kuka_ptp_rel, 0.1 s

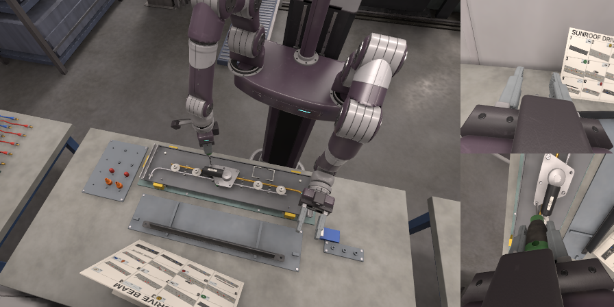R joints 2 14 36 111 0 20 -129, 365 -200 218, 0 0 -100, 80 59 0, 31. L joints 3 37 67 87 0 -97 0, 506 214 219, 100 6 -7, 6 -100 0, 45. Torso joints 890. Base. Camera 768 104 1015, -44 -24 -87, -43 90 -2

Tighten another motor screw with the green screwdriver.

R: PTP_REL {A1 -0.12, A2 -0.05, A3 0.06, A4 -0.02, A5 -0.44, A6 0.11, A7 -9.73}
R: GRIP(0.2)
